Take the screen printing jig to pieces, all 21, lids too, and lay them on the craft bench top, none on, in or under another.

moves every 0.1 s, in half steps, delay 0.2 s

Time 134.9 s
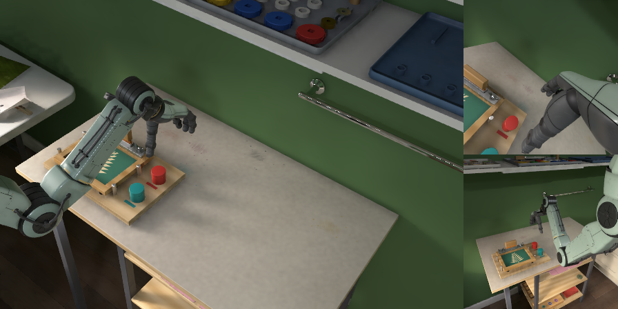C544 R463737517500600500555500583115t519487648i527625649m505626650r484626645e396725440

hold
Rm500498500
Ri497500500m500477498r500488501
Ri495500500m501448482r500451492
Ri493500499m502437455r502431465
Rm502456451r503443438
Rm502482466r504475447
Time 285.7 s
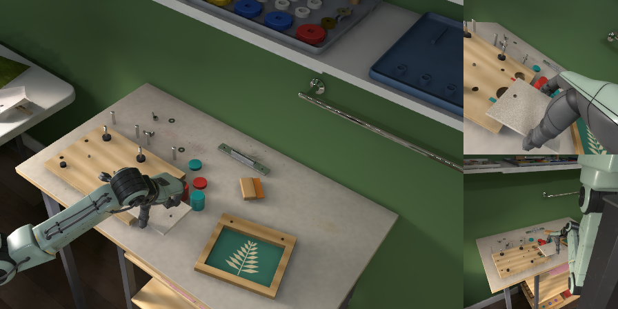C544 R462769480495599508560497580111t519491648i531621650m509621650r487551568e375743418

R530536472500500500500
R512532487
R504524495
R501514498500500500500
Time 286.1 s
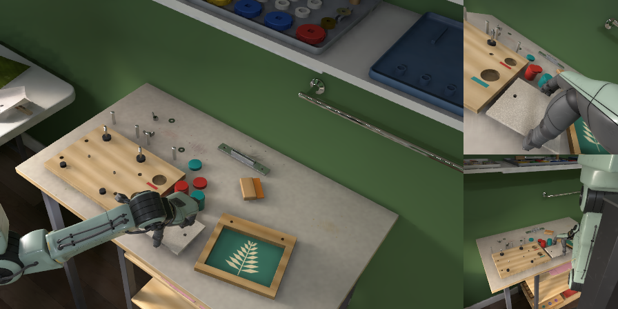C544 R471777471493599509560497580111t519491648i531621650m509621650r487551568e379743420

R500506500
R500502500
hold
hold
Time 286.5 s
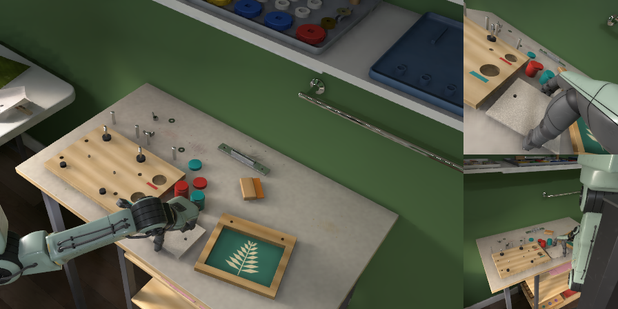C544 R471780471493599509559497580111t519491648i531621650m509621650r487551568e379743420

Rt501511502i499494501m500494500
Rt500499500i500499500m500499500
Ri500501500m500501500
Ri500500501
Rt500501500i500501500m500502500
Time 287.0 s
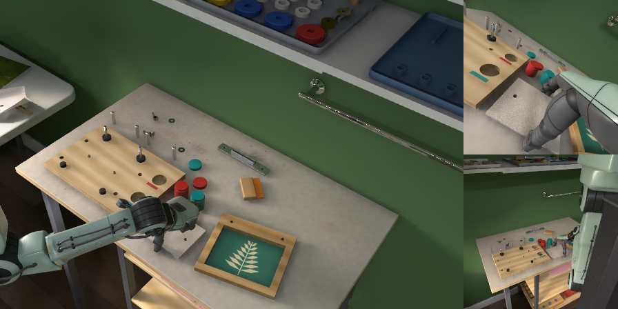C544 R471780471493599509559497580114t519488648i530622650m509621650r487551568e379743420

Rt500499500i500501499
Rt500497499i500503499m500503500
Rm500503500
Rt500499500
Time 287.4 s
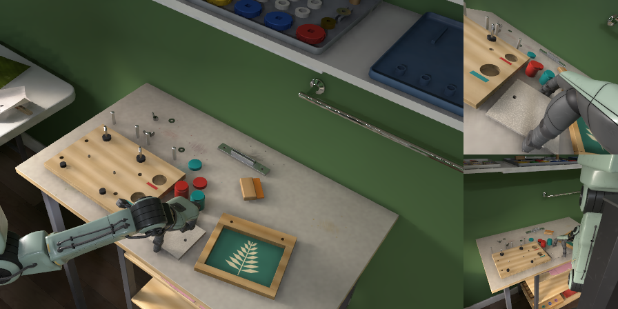C544 R471780471493599509559497580115t519488648i530621650m509623650r487551568e379743420

hold
hold
hold
hold
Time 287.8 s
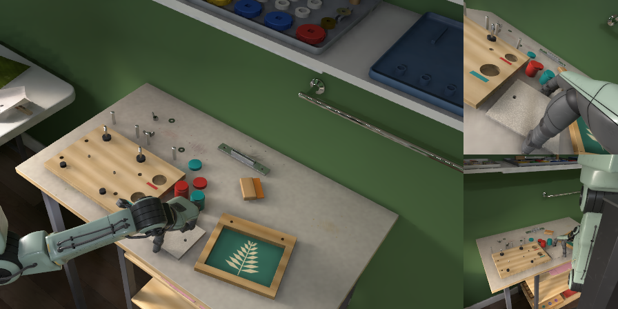C544 R471780471493599509559497580115t519486647i530623650m509626650r487551568e379743420

Rm500500501
R500498500
Rm500499500
R500490500t500499500r500499502
R498472499m500500499r500499506
R498452499t501500500r500497508
R500436500r500498508
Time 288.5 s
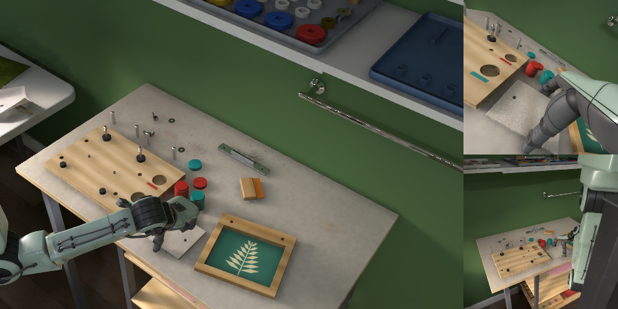C544 R471779471493599509559497580115t519486647i530623650m509625650r487551568e379743420

R502436501t500501500i500502499r500499506
R499450502
R499468502
R500486500
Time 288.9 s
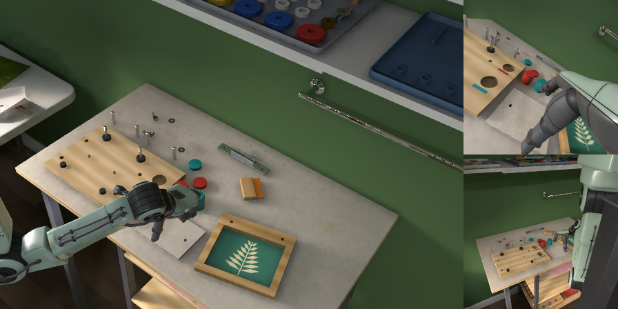C544 R471766471494599509560496580115t520486647i530623650m509625650r487548578e383743421

hold
hold
hold
Ri499505498m499493500
Ri495505498m498462493
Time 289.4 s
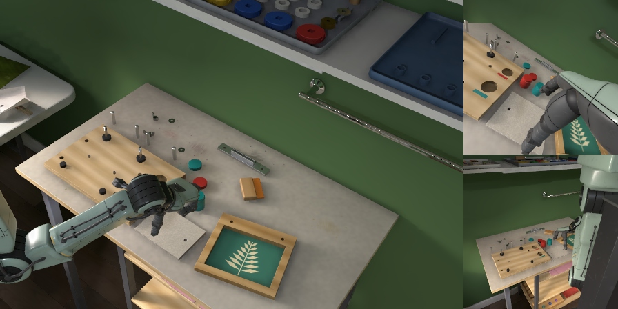C544 R471762471493599509559497580115t519487647i530621651m509625650r487548579e384743421

Ri492505498m498436468
Ri492504498m500443447
Rm501471456
Rm501492478
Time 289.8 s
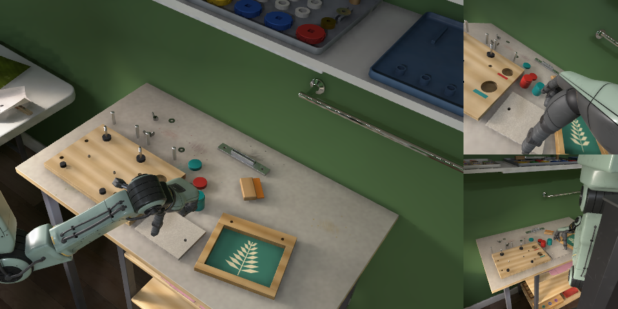C544 R471762471493599509559497580090t519487647i523623649m507569628r487548579e384743421

Rm501497492
Rm500499494
hold
hold
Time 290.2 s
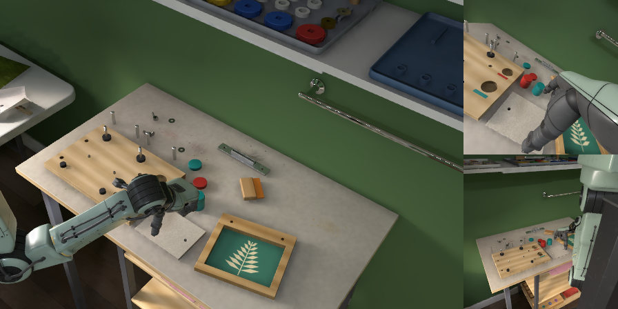C544 R471762471493599509559497580082t519487647i520625649m508552593r487548579e384743421

hold
R482500511498506499500t500508502i499493502
R461502523499512497500t500511502i499490502
R440502536497516495500t500513501i500488501
R424504541497520497500t500512500i500489500
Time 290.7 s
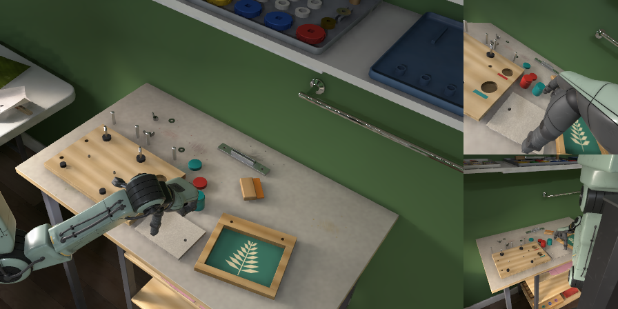C544 R469762472493599509561497579080t519489648i520623649m508552590r487548579e383743421

R427504540499520497500t500510499i500491499
R436506536499518496500t500509499i500491499
R441506534499516497500t500508495i500491493
R442506532499516497500t501510488i501490488
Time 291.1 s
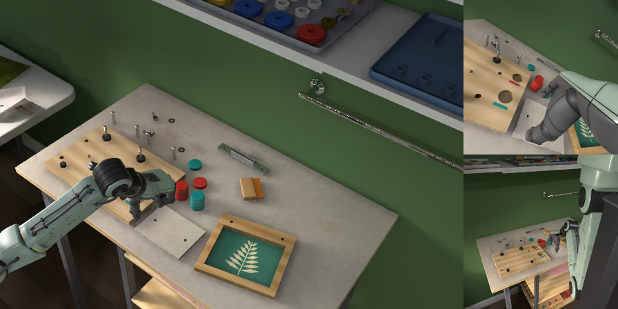C544 R454763480497600507572497570055t519505649i519607650m508552590r487548579e369742415

R451504529499512497500t502510483i502491484
R471502518500506500500i502492487
Rt501506492i502492493
Rt500508497i501491498
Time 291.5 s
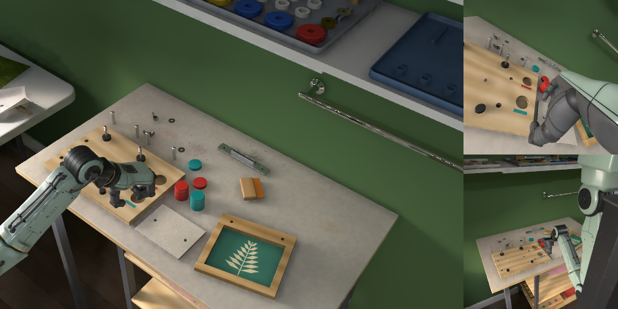C544 R442764487501600505579496561035t521519636i521593637m508552590r487548579e364741406

Rt500510499i500495500
Rt500508499i500495500
Rt500497500i500498499m500500499
Rt501503498i502490497m500500497r500500498
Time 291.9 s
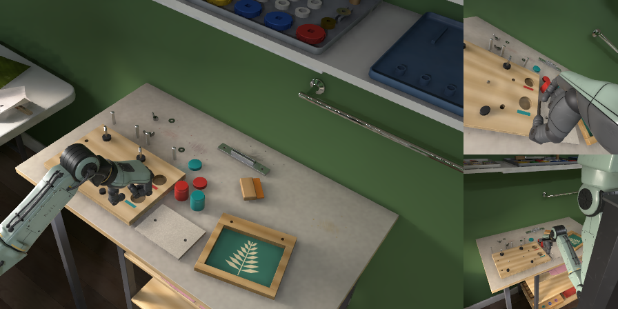C544 R441765488500600506580496560020t522528629i523583630m508552590r487548579e365741405

Rt500499500i500499500m501500500r500500501
Rt500503500m500500501r500500501
R499500504500502500500t501502500i500500501m500500501r500500501
R498498518500510500500t500501501i500501501m500500501
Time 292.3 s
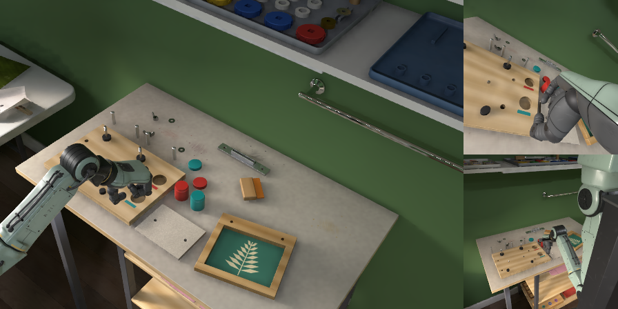C544 R441764488500600506580496560014t522532628i524576629m508552588r487548578e365741405

R494496532498518499500t500501500
R481496540496522499500
R471498545496526499500
R458500541498528499500
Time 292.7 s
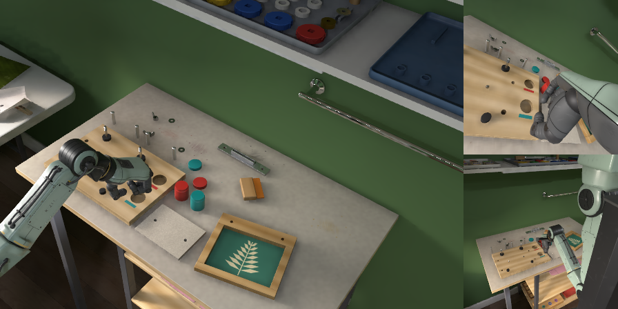C544 R441764492501600505584497554014t522533629i523579631m508552590r487548580e368741406

R447502534498528499500
R442510526498528499500
R440518519498530499500
R444526510496528501500
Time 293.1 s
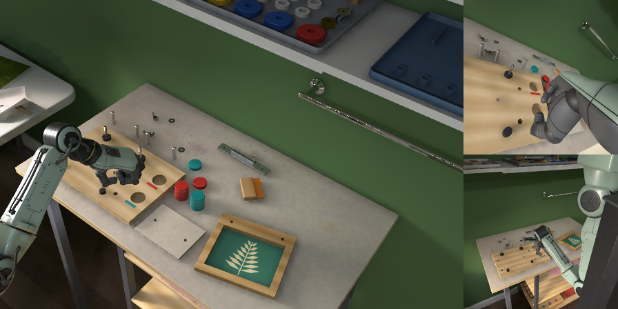C544 R432764500503600503594496535013t522533628i523579631m508552590r487548580e375742410

R455530503497520501500
R470530497499510502500
R483522493
R494512494499500502500
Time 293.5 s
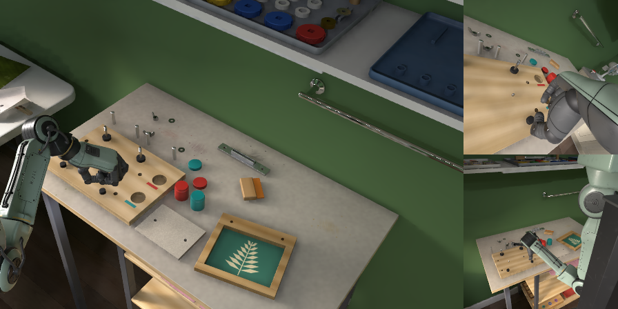C544 R420769503505600501599495516013t522533628i523579631m508552590r487548580e378743413

hold
R500502500
hold
hold
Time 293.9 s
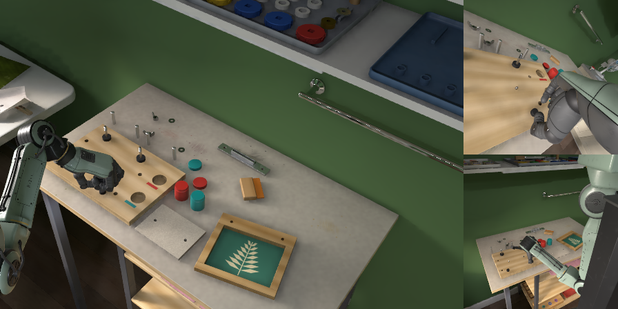C544 R417772502504600501599496514013t522533628i523579631m508552590r487548580e378742411

hold
R501518498
R498534499
R498532499
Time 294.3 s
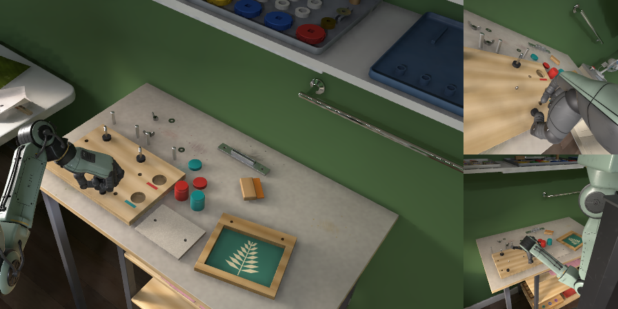C544 R417773502504600501599496514013t522533628i523579631m508552590r487548580e378742411

R500520500
R500510500
hold
hold
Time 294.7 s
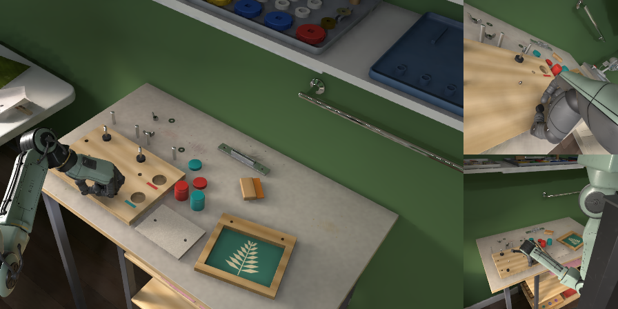C544 R417779502504600500599496514013t522533628i523579631m508552590r487548580e377742409

R500502500t500501500i500498500
Rt500505500i500495500
hold
Ri501495500
Ri501495500
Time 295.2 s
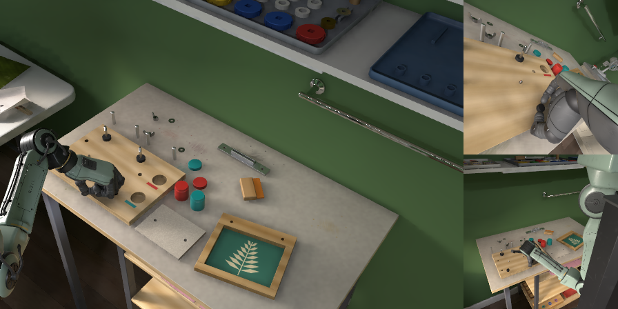C544 R417779502504600500599496514011t522535628i523577631m508552590r487548580e377742409

Rt500501500i501495500
Rt500499500i500498499
R499502502t501503498i501496497m500500497r500500497
Rt501507496i501493495m500499496r500500496
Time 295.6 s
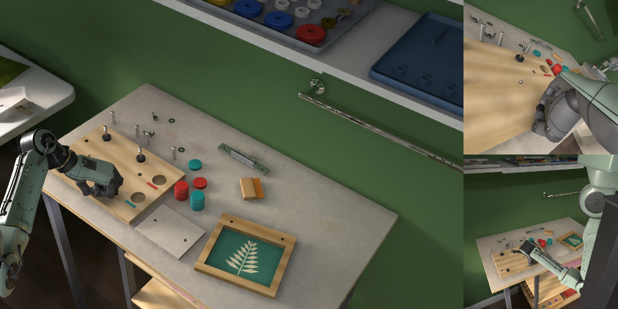C544 R417779502504600501599496514005t522538629i524572631m508552590r487548580e377742409

R500500500i501493496m500500496
R500498500t501509497i501491496m500500496r500500497
R500496500m500500496r500500497
R500490500m500500496r500500497
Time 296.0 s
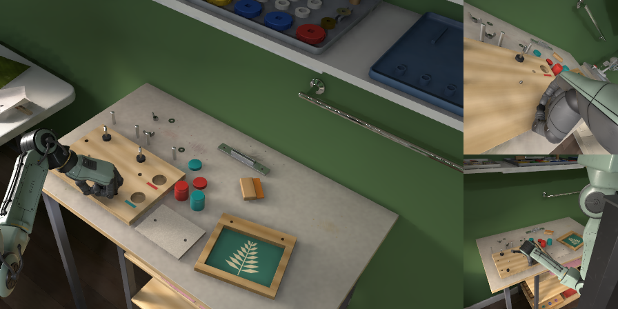C544 R417780502504600501599496514004t523539627i524571630m508552585r487548576e377742409

R500484500m500500496r500501497
R500476500m500500496r500501497
R500472500
R500482500m500501497r500501497
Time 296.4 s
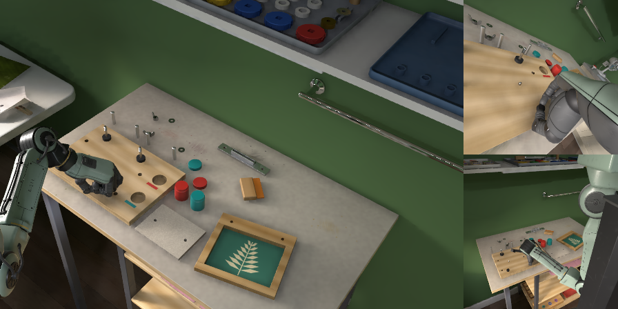C544 R417777502504600501599496514004t523539628i524571630m508552581r487549572e377742410

R500494500
hold
Rm500501499r500502499
R501496503t501507497i502491496
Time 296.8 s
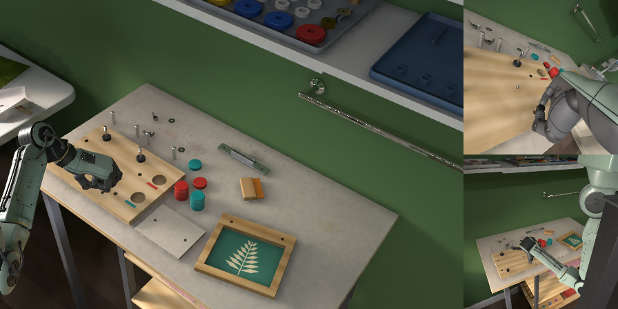C544 R417774502504600501599496514004t523539628i524571630m508553577r487550569e378742411

R504480508t501506498i502492497
R509462519500498500500t500505498i501493497
R521454546500496500500i501494497
R534458572498494499500
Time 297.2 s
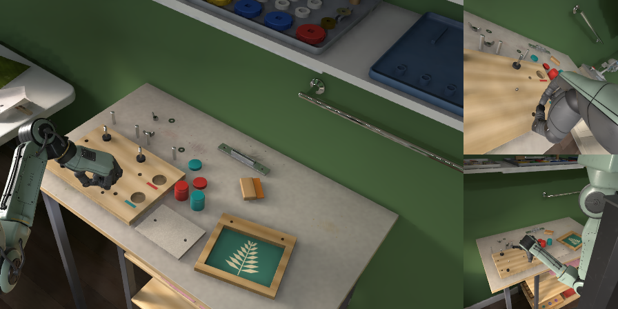C544 R418770503504600501599496514005t523539628i525571631m508554576r487552567e378743412

R542468587498492499500t501504498
R542476591500490500500i500495498
R543484589500490500500
R542490587501492498500
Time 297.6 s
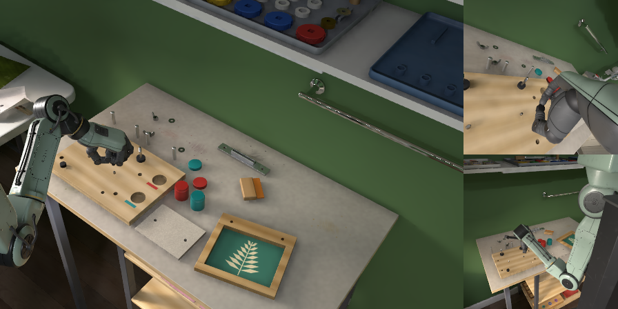C544 R426762519503600500598497520005t522538628i525571631m508554576r487552567e380742429

R542496591503492499500
R544502594503492499500
R544508592503490499500
R543514589503490499500
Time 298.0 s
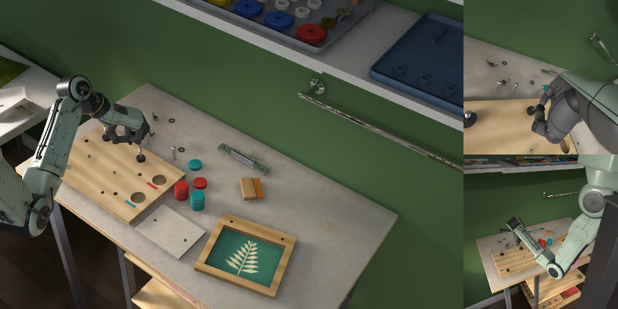C544 R435760539503600500596497526005t523538628i524571631m508554576r487552567e385738448

R540518586502492501500
R539522584503492499500
R539532584503492499500
R534544578504492499500
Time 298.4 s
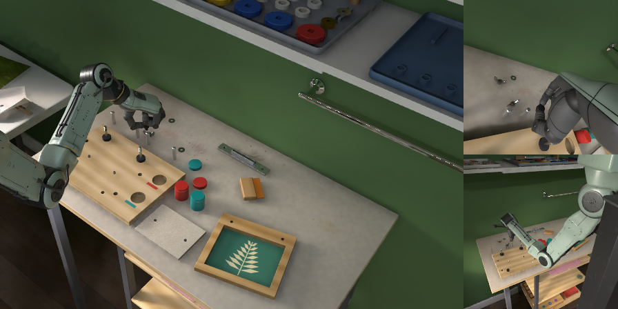C544 R445764559503600499594497533005t523538628i524571631m508554576r487552567e391732464

R528554563504494499500
R522560545503494499500
R513552525
R505538510
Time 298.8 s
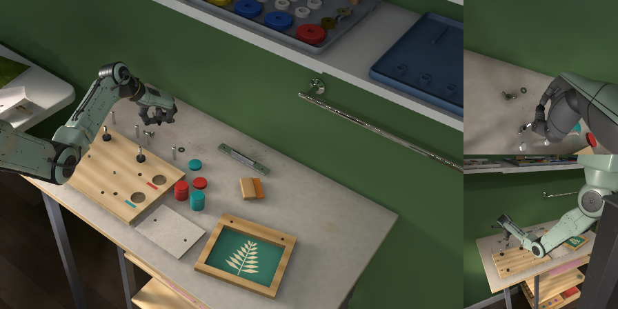C544 R452774575503600500593497538005t523538628i524571631m508554576r487552567e397723477

R501526503
R500516500
R500508500
hold
